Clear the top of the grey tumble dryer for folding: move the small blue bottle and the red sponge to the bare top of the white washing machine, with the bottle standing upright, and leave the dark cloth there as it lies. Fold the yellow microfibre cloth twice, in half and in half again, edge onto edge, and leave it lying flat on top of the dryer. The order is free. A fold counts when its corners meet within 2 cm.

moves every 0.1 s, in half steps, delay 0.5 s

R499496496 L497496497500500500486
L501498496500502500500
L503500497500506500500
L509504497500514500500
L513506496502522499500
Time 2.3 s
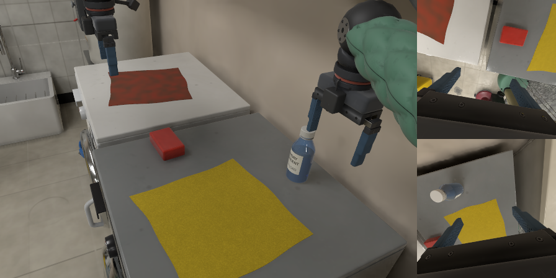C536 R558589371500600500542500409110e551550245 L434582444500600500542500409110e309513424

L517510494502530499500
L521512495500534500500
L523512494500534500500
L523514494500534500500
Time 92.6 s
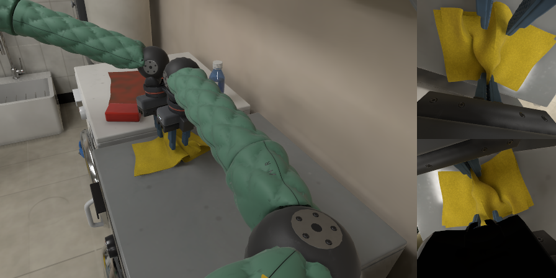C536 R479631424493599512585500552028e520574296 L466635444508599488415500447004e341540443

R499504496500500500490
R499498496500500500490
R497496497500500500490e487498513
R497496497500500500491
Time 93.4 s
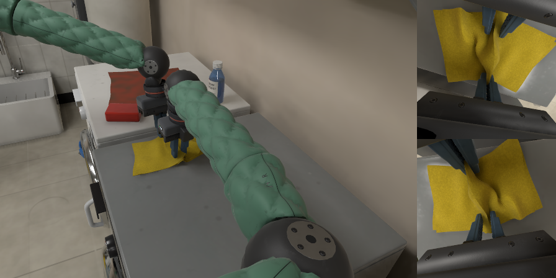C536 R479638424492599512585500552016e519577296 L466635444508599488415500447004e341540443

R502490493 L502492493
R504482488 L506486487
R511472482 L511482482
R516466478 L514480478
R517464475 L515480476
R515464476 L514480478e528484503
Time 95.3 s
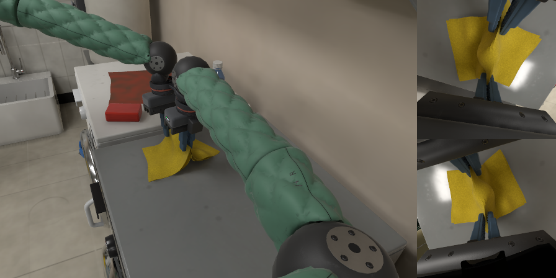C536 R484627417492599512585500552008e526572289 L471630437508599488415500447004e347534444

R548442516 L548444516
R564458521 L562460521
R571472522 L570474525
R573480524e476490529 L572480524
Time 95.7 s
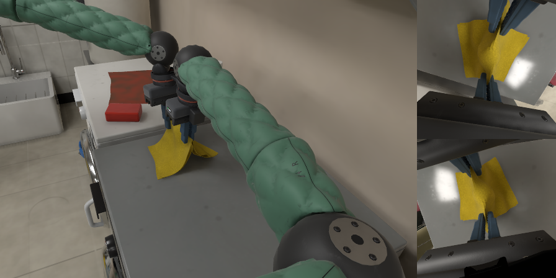C536 R486617419492599512585500552008e526566290 L474620438508599488415501447004e347531443

R572480524e474488528 L573478524
R572476524501500497500 L573476522
R567478522 L566480520
R554482516 L552482516
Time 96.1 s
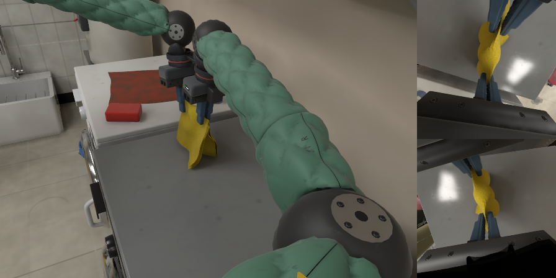C536 R500608423492599512585501553008e525562291 L487611443507599488415500447004e361521442

R532490508 L533488510
R513494502 L514492504
R504494499
hold
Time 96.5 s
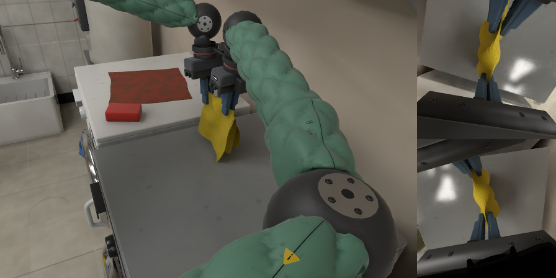C536 R516604429492599512585500553008e521558295 L503608449507599488415500447004e377515441

L499496496
hold
hold
hold
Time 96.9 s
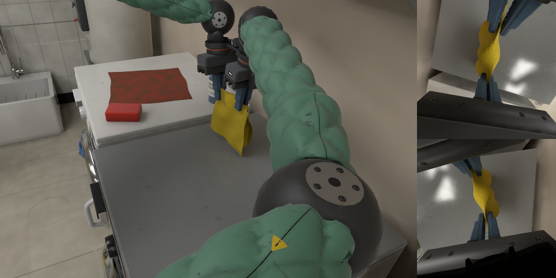C536 R520603431493599512585500553008e520557297 L507607450508599488415500448004e382514440

hold
hold
hold
R499496496
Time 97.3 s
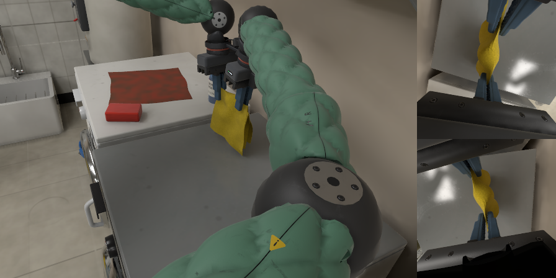C536 R520603431493599512585500553008e520557297 L508607450508599488415500447004e382514440

hold
hold
hold
hold
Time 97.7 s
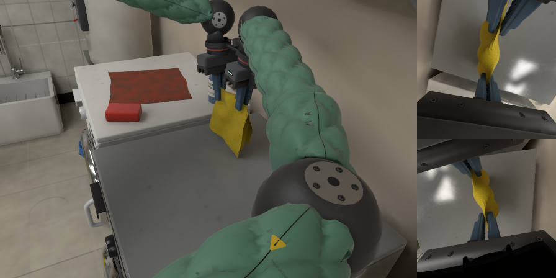C536 R520603431493599512585500553008e520557297 L507607450508599488415500447004e382514440

hold
hold
hold
hold
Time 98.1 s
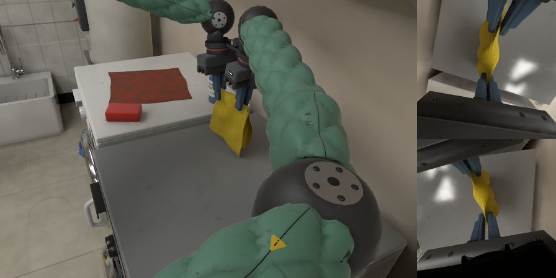C536 R520603431493599512585500553008e520557297 L507607450508599488415500447004e382514440

hold
hold
hold
hold
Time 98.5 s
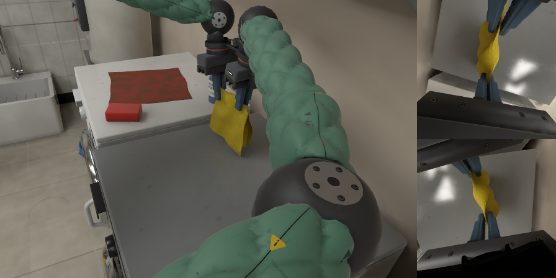C536 R520603431493599512585500553008e520557297 L507607450508599488415500447004e382514440

hold
hold
hold
hold
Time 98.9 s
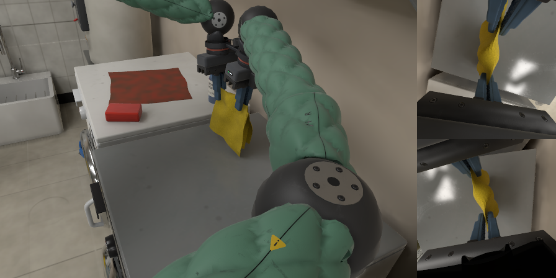C536 R520603431493599512585500553008e520557297 L507607450508599488415500447004e382514440

hold
hold
hold
hold
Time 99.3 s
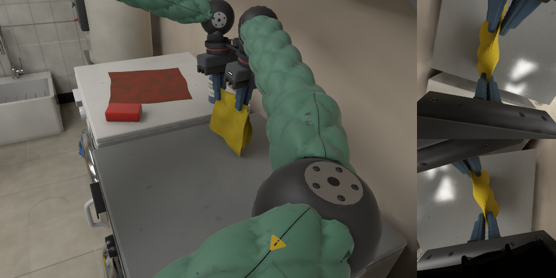C536 R520603431493599512585500553008e520557297 L507607450508599488415500447004e382514440

hold
hold
R490502489503500497500 L491500492501500497500
R479510482504500494500 L480508486504500494500
R466520474507500489500e516516484 L467516477507500489500
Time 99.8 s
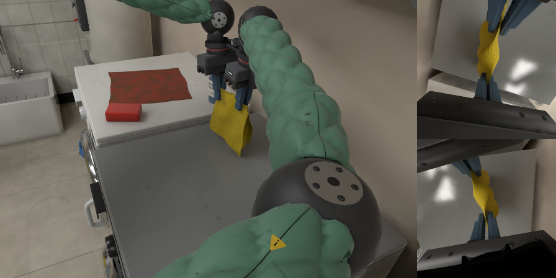C536 R520603431493599512585500553008e520557297 L507607450508599488415500447004e382514440

R451526468510500486500e522512478 L458522470510500486500
R447530463511500483500 L450528466511500483500
R445530462509500484500 L450528466511500483500
R445530462510500486500 L448528465509500484500e440544510
R447526463510500486500 L448526465509500484500e439550508
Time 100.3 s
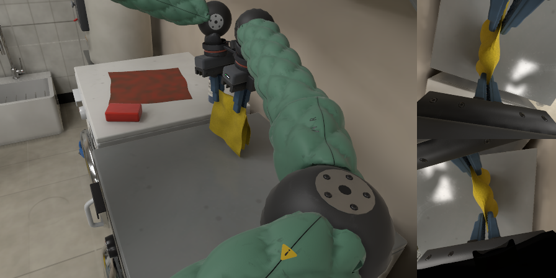C536 R518605429496599514585496552008e524559292 L505609449511599490415504448004e376515441

R447526461509500484500 L450524464509500484500e436552505
R445526462509500484500 L448522465510500486500e436558503
R445524462510498486500 L448520465512500485500
R445526462512498485500 L447524463511500483500
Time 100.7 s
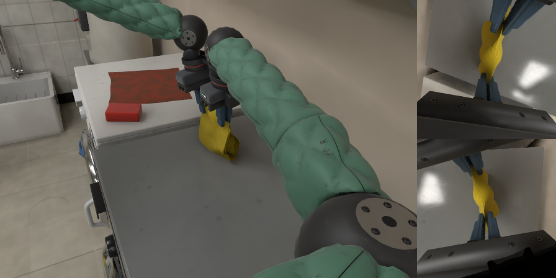C536 R506612421508597522584481551008e530560284 L494615442523597498416518448004e359523443

R447530463511500483500 L449526462511500483500
R450532464509500484500 L452528465509500484500
R453534467510500486500e490508514 L456530469509500484500
R458534470510500486500 L458528470509500484500
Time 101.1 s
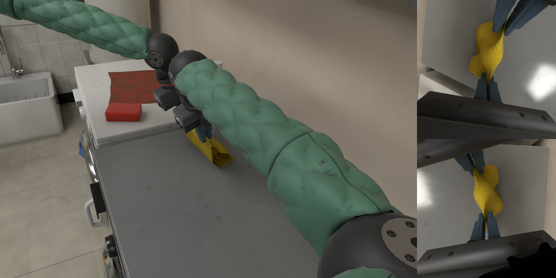C536 R494619414520594529581468549008e533560280 L483621435534594505419532450004e341537443

R458534470509500484500 L458528470512500485500e438608466
R461530471508500487500 L461524471510500486500e445592462
R466522476507500489500 L469518477507500489500
R477516482504500492500 L480512484506500492500
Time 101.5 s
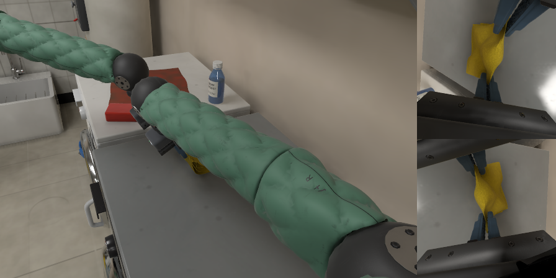C536 R483626406530588537576454547008e534561280 L473627428545588512424545453004e323561439

R488506489 L490504491
L496500495
hold
hold
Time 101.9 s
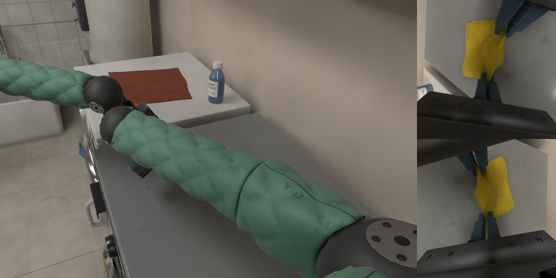C536 R475633400539581543571444543008e532562282 L464634422554582519430556457004e310584431

R497496499502500499523 L499496496500500500526
hold
L499496498
hold
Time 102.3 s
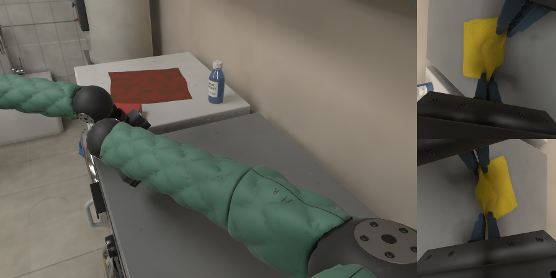C536 R473635399541580544569442542008e532563283 L463635421556580520431559458004e307587429

hold
hold
hold
hold
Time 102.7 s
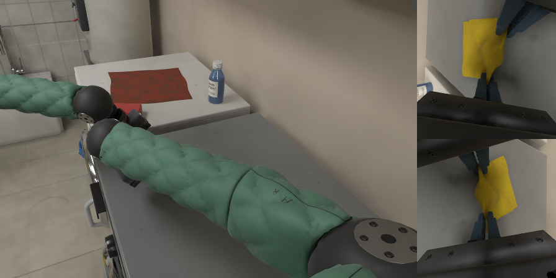C536 R472635399541580544569441542022e532563283 L463635421556580520431559458014e308587429

R497496497 L496496495
R489496491 L488496489
R477496482 L478496484
R466498474 L464496476
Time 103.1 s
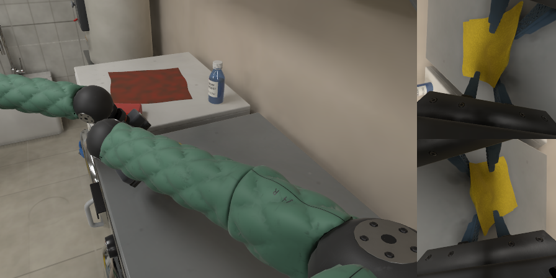C536 R472635399541580544569441542031e532563283 L463635421556580520431559458030e308587429

R456498469 L456496469
R450496466 L450496466
R456492469e487498517 L453492467
R466476476 L466476476e475518475
